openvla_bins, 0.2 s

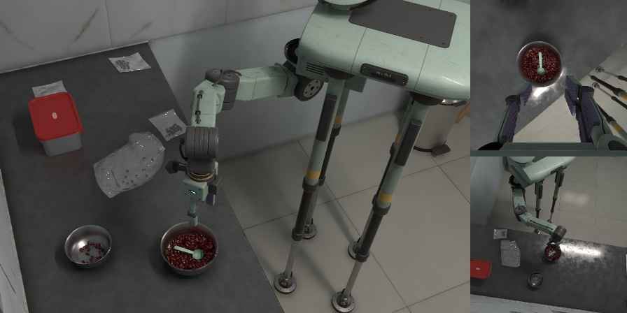R -87 128 1382, -7 64 76, 38 -69 62, 60. Camera 1325, 4 -66 -75

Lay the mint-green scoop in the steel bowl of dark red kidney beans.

130 125 126 128 128 128 128
